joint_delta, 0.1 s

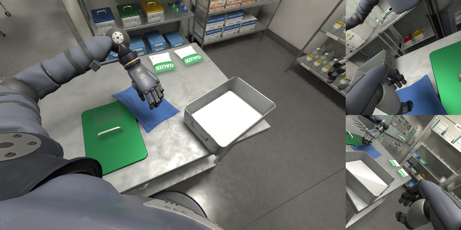R joints 80 57 -65 71 -57 75 121, 601 -302 221, 8 24 -97, 33 91 26, 18, tips 15 30 124, 21 63 126, 4 64 125, -13 64 121, -27 66 109. L joints 47 62 -46 105 113 -89 -75, 410 248 91, -3 -7 -100, 37 92 -7, 40, tips 15 -20 125, 21 -75 126, 4 -74 125, -13 -75 122, -27 -77 109. Torso joints 741. Camera 116 26 539, 51 21 -83, 38 -93 0

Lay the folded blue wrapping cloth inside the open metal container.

R500500500500500500500501t500500501m500500500r500500501l500500500 L547473462497492484508501t500501500r500501500l500501500
